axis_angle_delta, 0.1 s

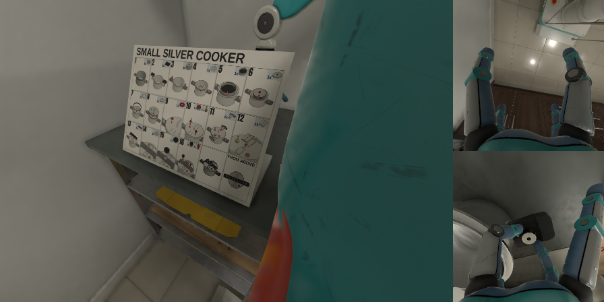R 287 -586 97, 0 0 -100, -49 87 0, 29, tips 0 -21 123, 96 0 109, 0 21 124, -92 0 112. L 299 297 166, 0 0 -100, -50 -87 0, 126, tips 0 73 123, 73 0 123, 0 -73 123, -73 0 123. Base. Head -60 38. Camera 119 -75 291, 39 -68 -62, -87 -50 0

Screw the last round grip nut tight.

right position: 0.0 0.0 0.0; rotation: 0.00 -0.02 -1.00 0.2; gripper: 2.3; thumb: 0.0 0.4 0.0; index: -0.1 0.0 0.1; middle: 0.0 -0.6 -0.1; ring: -0.3 0.0 -0.3
left position: 0.0 0.0 0.0
base: 0.0 0.0 0.0
head: 0.2 0.0
